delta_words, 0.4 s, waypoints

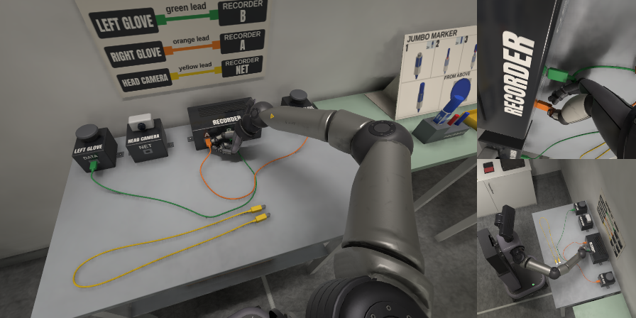R -78 514 507, -94 25 22, 21 96 -19, 10, tips 8 32 103, 20 53 106, 8 56 107, -8 36 46. Base. Head -26 50. Camera 570, 0 76 65, 100 0 0

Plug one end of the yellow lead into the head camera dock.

R right 35 up 43 near 38 tipnear 9 cw 9 tipright 4 open 19t504488501i500507500m498505498r500498508 B500500500
